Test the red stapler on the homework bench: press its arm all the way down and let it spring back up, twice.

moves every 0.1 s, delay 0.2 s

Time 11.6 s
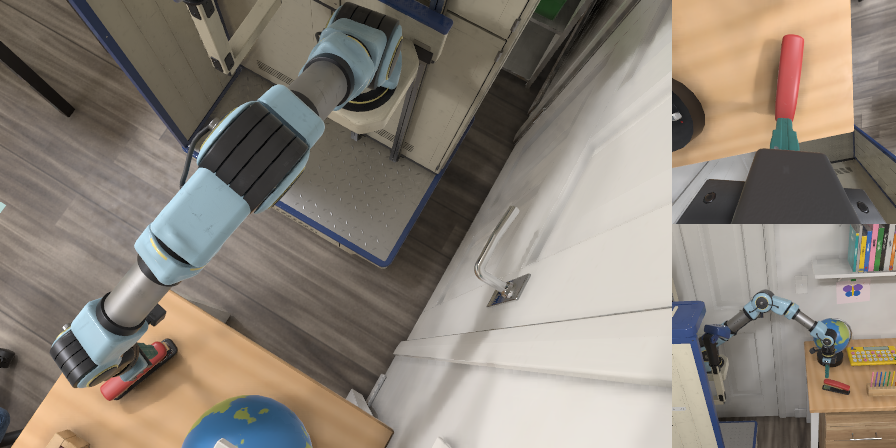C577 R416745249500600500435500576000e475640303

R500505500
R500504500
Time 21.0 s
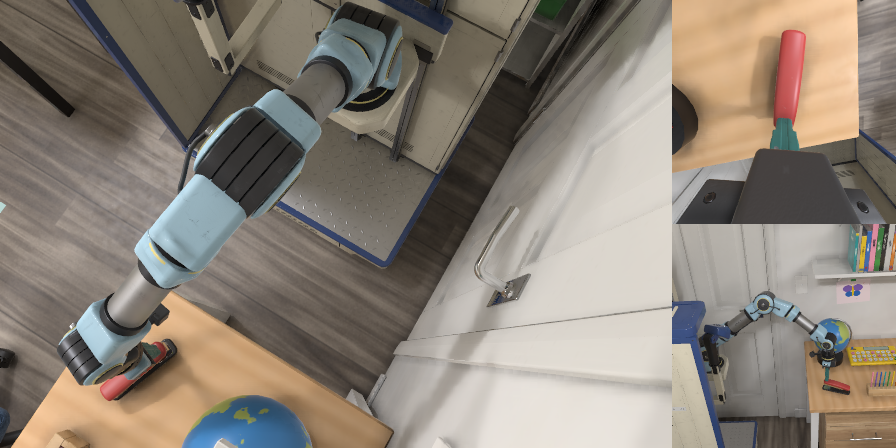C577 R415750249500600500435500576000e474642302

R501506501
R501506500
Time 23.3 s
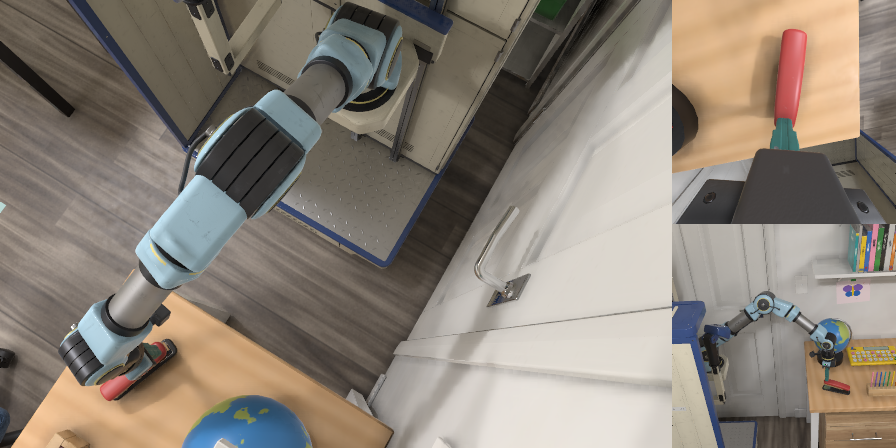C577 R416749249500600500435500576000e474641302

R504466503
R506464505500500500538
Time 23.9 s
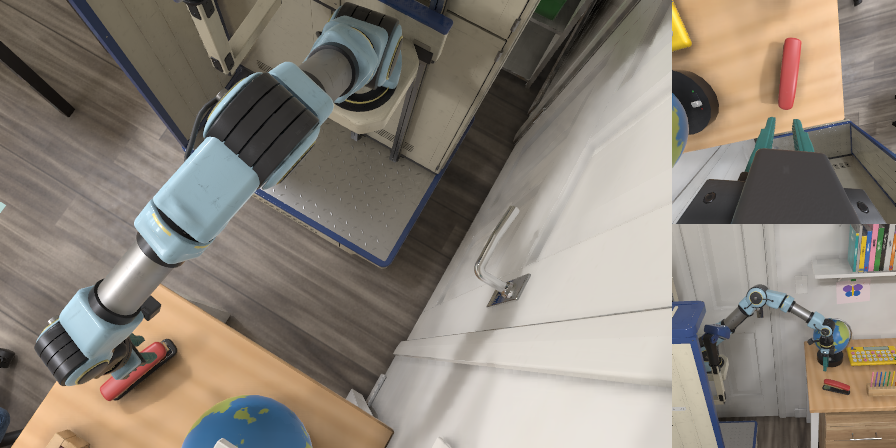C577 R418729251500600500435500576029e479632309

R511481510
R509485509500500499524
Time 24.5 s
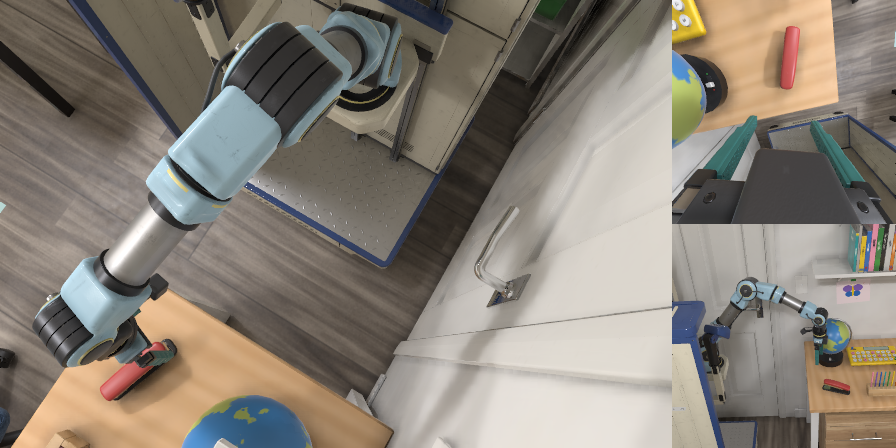C577 R425716256501600500435501576080e485623317

hold
R500499501
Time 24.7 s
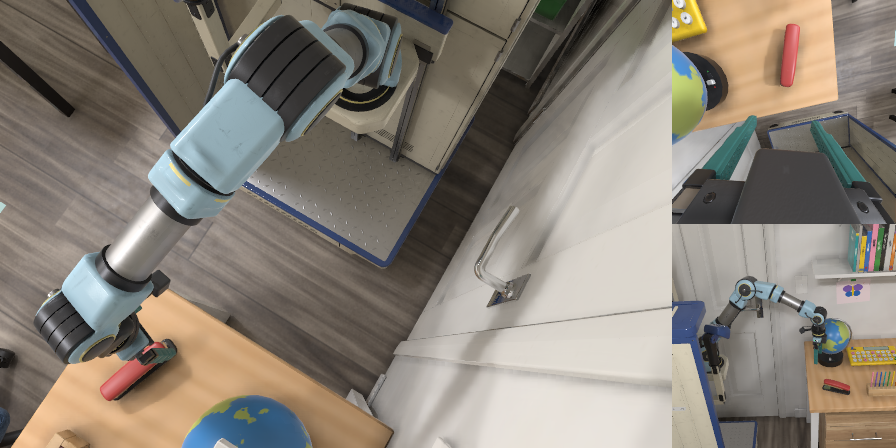C577 R425715257501600500435501576080e485622318

hold
hold
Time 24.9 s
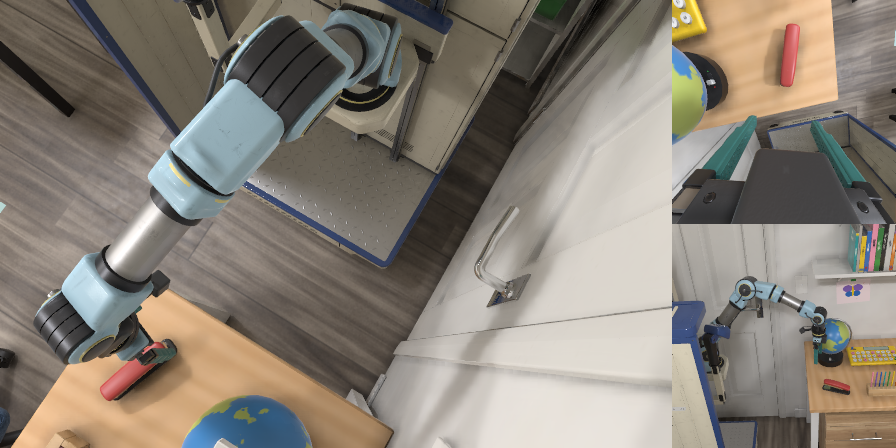C577 R425716257501600500435501576080e485622318

hold
hold
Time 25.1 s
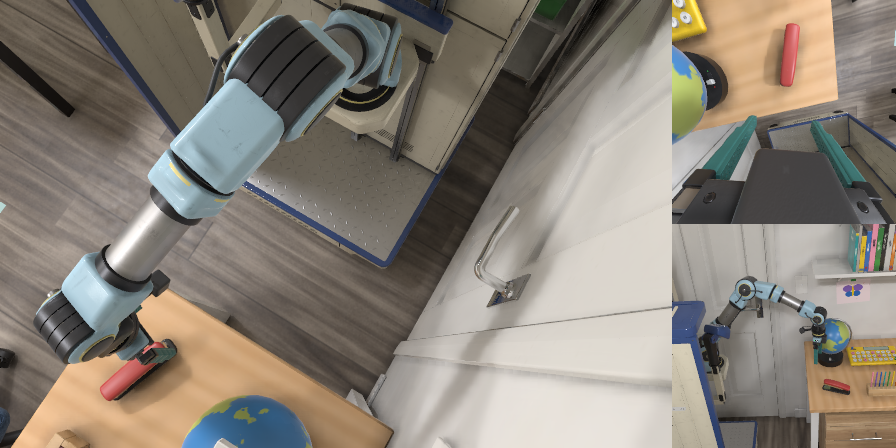C577 R425715257501600500435501576080e485622318

hold
hold
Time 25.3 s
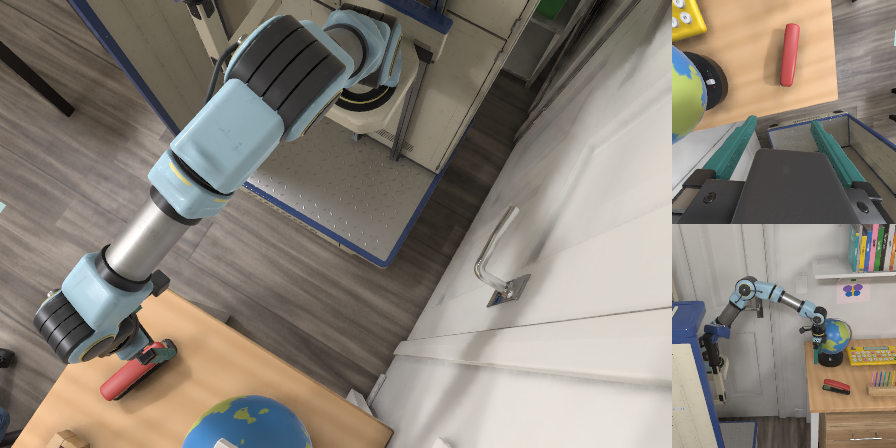C577 R425715257501600500435500576080e485622318

hold
hold
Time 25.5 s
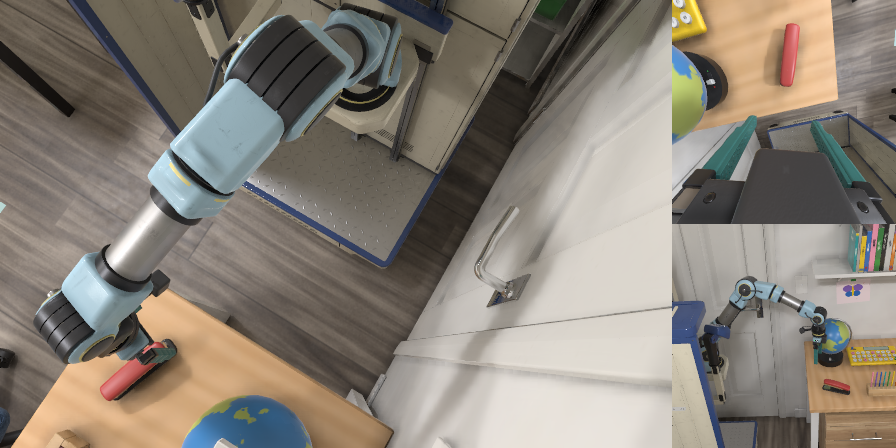C577 R425715257501600500435500576080e485622318

done
